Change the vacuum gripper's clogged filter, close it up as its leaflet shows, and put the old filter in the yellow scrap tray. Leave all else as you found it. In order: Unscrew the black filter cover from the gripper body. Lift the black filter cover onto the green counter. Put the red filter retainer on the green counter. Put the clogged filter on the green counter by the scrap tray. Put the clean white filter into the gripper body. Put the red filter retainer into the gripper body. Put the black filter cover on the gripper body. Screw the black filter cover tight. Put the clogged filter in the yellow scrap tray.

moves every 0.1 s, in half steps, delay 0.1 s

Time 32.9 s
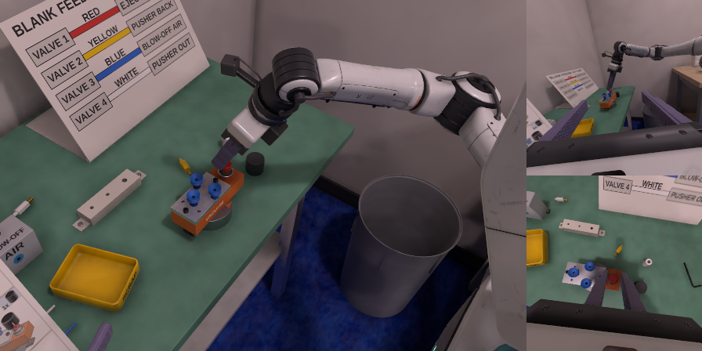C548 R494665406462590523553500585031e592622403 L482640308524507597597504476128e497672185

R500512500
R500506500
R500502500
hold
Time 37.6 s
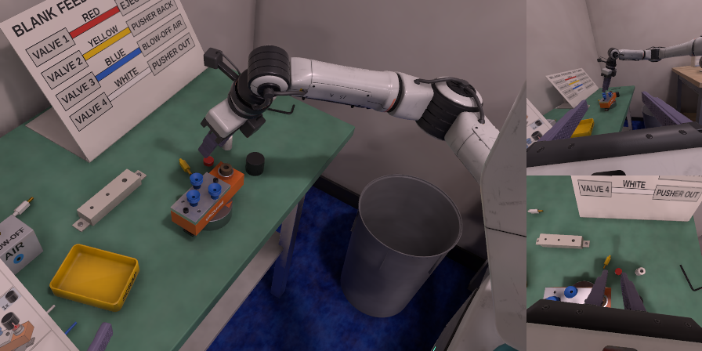C548 R489666415465589528563500577031e586621402 L482640308524507597597504476128e497672185

R530476445
R522506462
R512524480
R503528495
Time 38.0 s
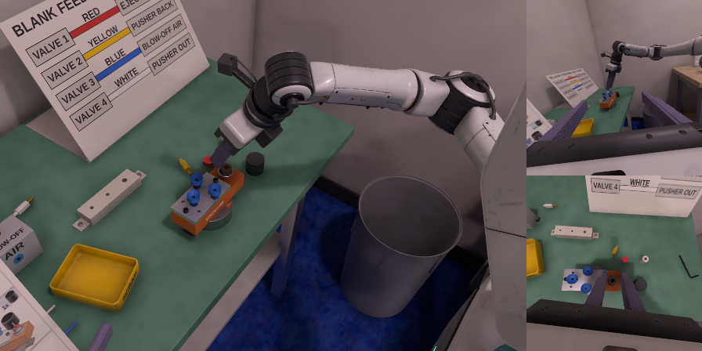C548 R494664407465589528563500578031e589621403 L482640308524507597597504476128e497672185

R500526498
R500518500
R500512500
R500508500
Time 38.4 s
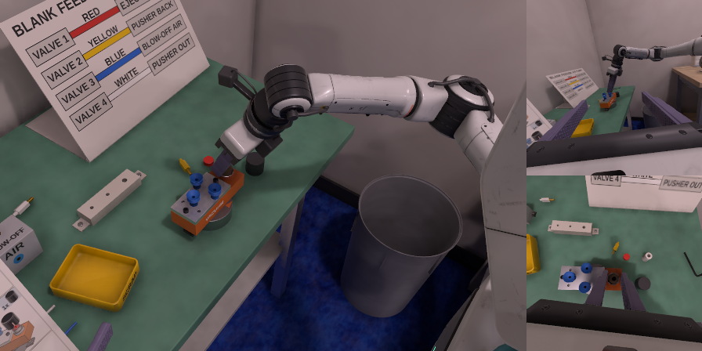C548 R494669406466590528563500578031e589623403 L482640308524507597597504476128e497672185

hold
hold
hold
R500500500500500500486
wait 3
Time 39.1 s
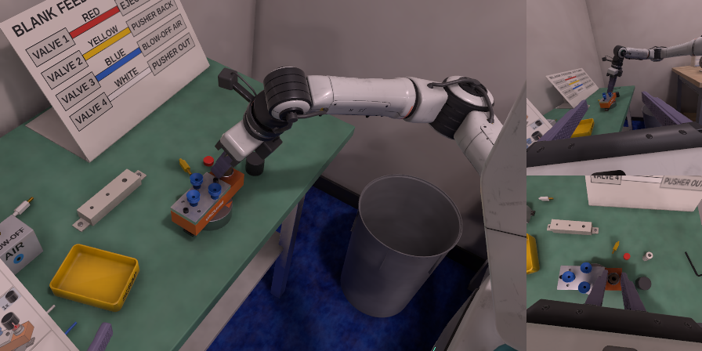C548 R494669406466590528563500578031e590623403 L482640308524507597597504476128e497672185

hold
hold
R500498500
R500494500500500500495
R500488500
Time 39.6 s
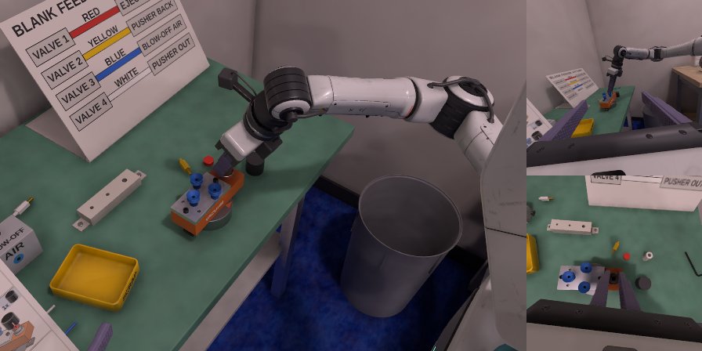C548 R494669406466590528563500578020e590623403 L482640308524507597597504476128e497672185

R500482500
R500476500
R498468500
R497460493
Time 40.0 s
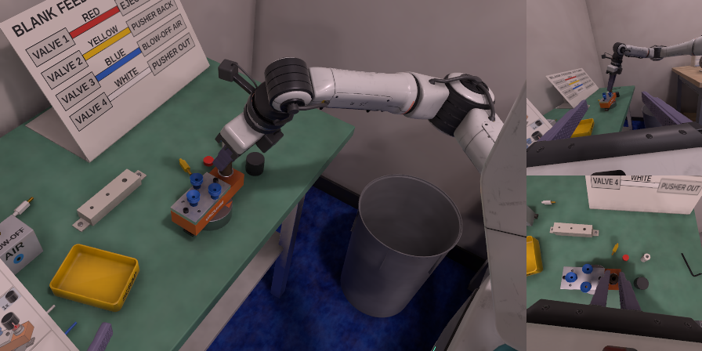C548 R494665406466590528563500578020e589622403 L482640308524507597597504476128e497672185

R494454480500498500500
R486454460502496500500
R478458438502494500500
R470468422502492500500
